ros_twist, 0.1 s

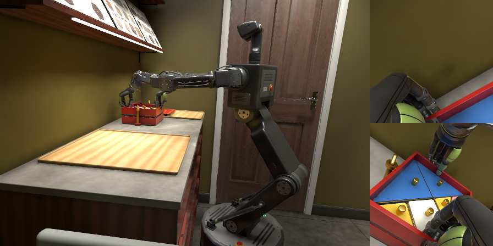R 539 227 962, 2 10 -99, 85 53 7, 2, tips 15 37 125, 22 53 125, 4 54 125, -12 54 120, -27 51 109. L 701 363 961, 9 -14 -99, -85 -53 0, 1, tips 15 -37 124, 21 -53 125, 3 -54 126, -12 -54 122, -28 -53 109. Base. Camera -535 1294 1196, 61 -76 -22, -77 -63 4

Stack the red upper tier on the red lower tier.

right_twist: {linear: {x: -0.004, y: 0.000, z: -0.013}, angular: {x: 0.00, y: 0.00, z: 0.00}}
right_gripper: {position: 0.000}
right_thumb: {thumb_x: 0.000, thumb_y: 0.000, thumb_z: 0.000}
right_index: {index_x: 0.000, index_y: 0.000, index_z: 0.000}
right_middle: {middle_x: 0.000, middle_y: 0.000, middle_z: 0.000}
right_ring: {ring_x: 0.000, ring_y: 0.000, ring_z: 0.000}
right_little: {little_x: 0.000, little_y: 0.000, little_z: 0.000}
left_twist: {linear: {x: -0.004, y: -0.001, z: -0.012}, angular: {x: 0.00, y: 0.00, z: 0.00}}
left_gripper: {position: 0.000}
left_thumb: {thumb_x: 0.000, thumb_y: 0.000, thumb_z: 0.000}
left_index: {index_x: 0.000, index_y: 0.000, index_z: 0.000}
left_middle: {middle_x: 0.000, middle_y: 0.000, middle_z: 0.000}
left_ring: {ring_x: 0.000, ring_y: 0.000, ring_z: 0.000}
left_little: {little_x: 0.000, little_y: 0.000, little_z: 0.000}
cmd_vel: {linear: {x: 0.000, y: 0.000}, angular: {z: 0.00}}
